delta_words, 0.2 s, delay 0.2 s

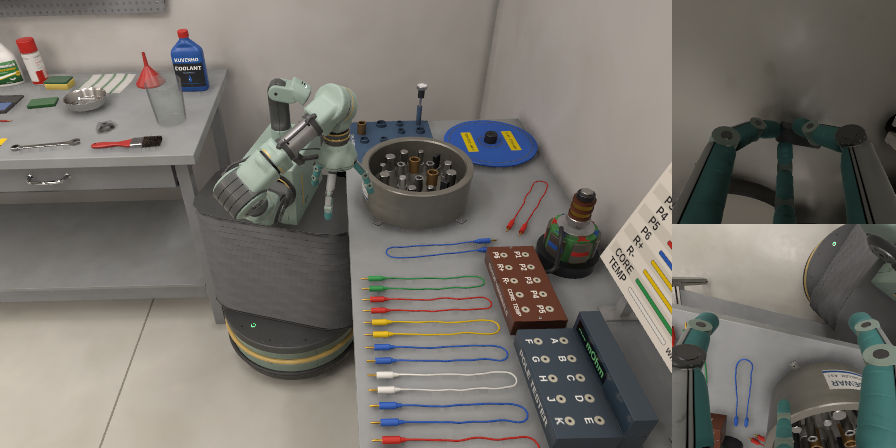R -13 722 1016, 0 100 0, 27 0 96, 142, tips 0 -82 147, 71 41 147, -71 41 147. L 74 1665 1771, 0 100 0, 51 0 -86, 17, tips 0 19 145, 12 -6 143, -16 -8 145. Base. Camera 1707, -2 63 78, 100 2 0

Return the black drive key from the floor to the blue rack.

R right 0 tipaway 0i500500500 L left 2 down 1 near 3 close 15t500492496i498502499m508508494 B500500500
